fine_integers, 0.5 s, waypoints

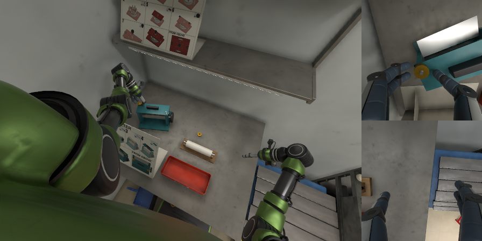R 518 -239 1003, 17 0 -98, 17 -98 3, 126, tips 0 -75 146, 12 74 147, -12 74 147. L 556 564 1024, 0 -1 -100, -14 -99 1, 43, tips 0 31 145, 12 -30 147, -12 -29 147. Base. Head 26 57. Camera 98 32 1808, 48 23 -84, 44 -90 0
51791,-23855,100333,31023,2715,2731,12610,0,-7485,14559,1152,7365,14673,-1152,7364,14674,55635,56371,102361,31267,-2255,-10,4336,0,3059,14534,1151,-3029,14685,-1152,-2944,14662,0,0,0,4505,9990

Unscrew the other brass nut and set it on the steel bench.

51778,-23844,100336,31032,2715,2736,12610,0,-7483,14560,1151,7361,14675,-1152,7361,14675,55631,56285,102054,31226,-2749,-35,4422,0,3099,14542,1151,-3031,14703,-1151,-2986,14660,9,-2,1,4477,9987
